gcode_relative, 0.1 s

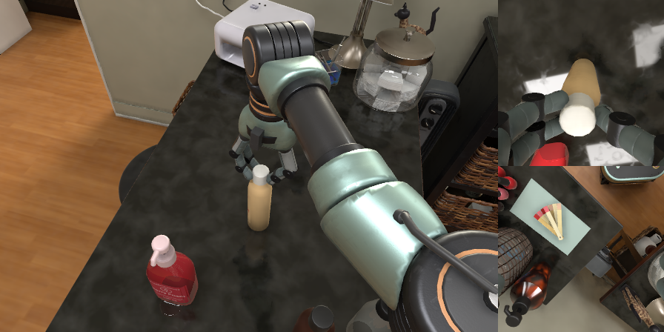R 410 -361 403, 0 0 -100, 0 100 0, 126, tips 0 -75 146, 12 74 147, -12 74 147. L 422 515 169, 1 1 -100, -87 -50 -2, 20, tips 0 18 144, 12 -18 146, -12 -18 146. Camera 120 731 639, 54 -33 -77, -50 -87 3

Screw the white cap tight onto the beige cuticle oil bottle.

T2 G91 G1 X0.0 Y0.0 Z0.0 A0.0 B0.0 C0.0 S23.0
T2 M100 (index) 0.0 -2.2 0.1
T2 M100 (middle) 0.0 -2.1 0.1
